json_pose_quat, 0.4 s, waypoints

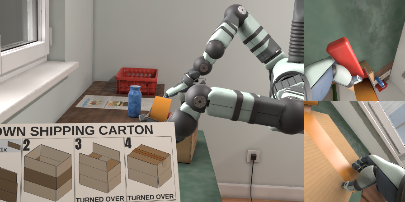R 470 5 877, 0 0 -100, 99 14 0, 50, tips 13 8 105, 17 71 105, 3 71 105, -11 71 102. L 455 423 913, 52 -85 9, 0 11 99, 15, tips 8 -24 104, 18 -50 105, 4 -53 105, -10 -53 101. Base. Camera 207 1609 1274, 21 -95 -22, -97 -22 4
{"right": {"position": [0.470, 0.005, 0.877], "rotation": [0.001, 0.657, 0.754, -0.001], "gripper": 0.050, "thumb": [0.013, 0.008, 0.105], "index": [0.017, 0.071, 0.105], "middle": [0.003, 0.071, 0.105], "ring": [-0.011, 0.071, 0.102]}, "left": {"position": [0.455, 0.423, 0.913], "rotation": [0.717, 0.643, 0.199, 0.181], "gripper": 0.015, "thumb": [0.008, -0.024, 0.104], "index": [0.018, -0.050, 0.105], "middle": [0.004, -0.053, 0.105], "ring": [-0.010, -0.053, 0.101]}, "base": [0.000, 0.000, 0.000]}

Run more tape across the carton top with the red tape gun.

{"right": {"position": [0.469, 0.005, 0.873], "rotation": [-0.001, 0.656, 0.755, -0.004], "index": [0.017, 0.070, 0.105], "middle": [0.004, 0.072, 0.106]}, "left": {"position": [0.454, 0.447, 0.884], "rotation": [0.754, 0.598, 0.209, 0.172], "gripper": 0.000, "thumb": [0.020, -0.065, 0.082], "index": [0.016, -0.027, 0.092], "middle": [0.004, -0.041, 0.100], "ring": [-0.010, -0.044, 0.098]}}
